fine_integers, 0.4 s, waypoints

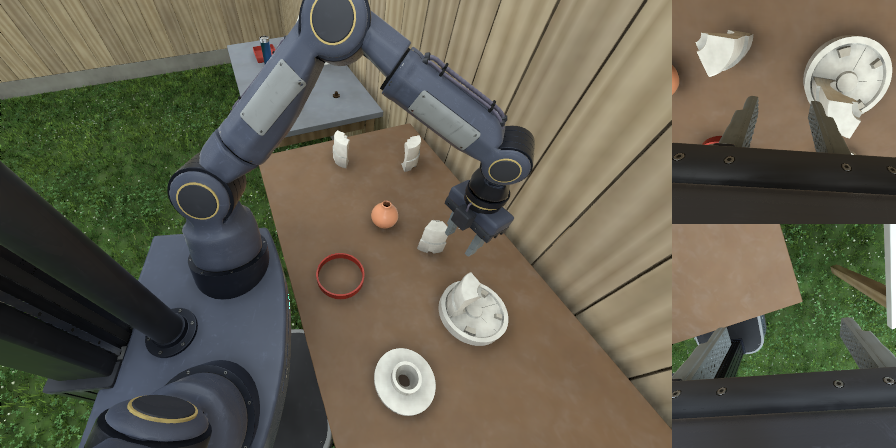R 375 -424 255, 0 0 -100, 0 -100 0, 110. L 549 131 160, 0 0 -100, 41 -91 0, 50. Base. Camera 265 -208 681, 4 61 -79, 100 -8 -2
37486,-42447,25526,-31404,0,28,11000,54903,13130,16023,-30669,-6619,-18,4963,0,0,0

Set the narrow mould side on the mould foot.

37488,-42427,25534,-31409,0,10,11000,54624,19866,15536,-31374,856,17,4963,19,-3,-3
